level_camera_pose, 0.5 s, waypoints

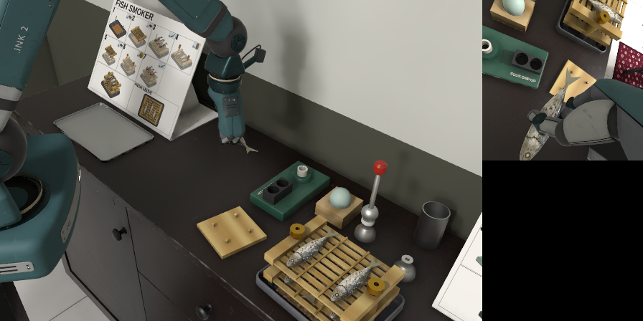R -35 578 867, -26 81 53, 25 58 -77, 0, tips 55 43 117, 22 49 120, 5 40 64. Base. Camera 1597, 0 60 80, 100 -1 0
R491645467474581553525558423000t500500500i500500500m500500500 B500500500

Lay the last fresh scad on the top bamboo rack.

R512645443507583555475555420000t489512499i500498499
